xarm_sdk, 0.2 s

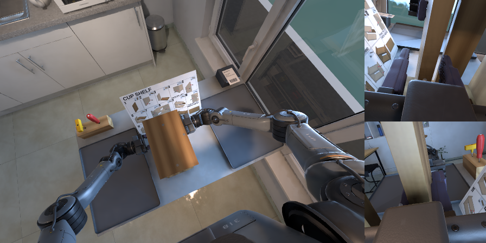R 428 -46 220, 5 100 4, 100 -5 0, 20. L 432 20 162, -4 -100 0, -100 4 0, 47. Base. Camera 209 -21 963, 30 -13 -94, -40 -92 0
right.set_servo_cartesian([428.3, -45.5, 220.3, 0.1, -87.5, -92.8])
right.set_gripper_position(183)
left.set_servo_cartesian([431.8, 20.0, 162.4, -66.7, -89.9, 154.2])
left.set_gripper_position(421)
base.move(0.0, 0.0, 0.0)

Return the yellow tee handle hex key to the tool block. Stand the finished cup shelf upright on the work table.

right.set_servo_cartesian([427.9, -44.7, 220.2, -0.3, -88.3, -92.1])
right.set_gripper_position(1)
left.set_servo_cartesian([430.4, 2.0, 162.4, -114.5, -89.9, 202.0])
base.move(-0.1, -0.1, 0.0)
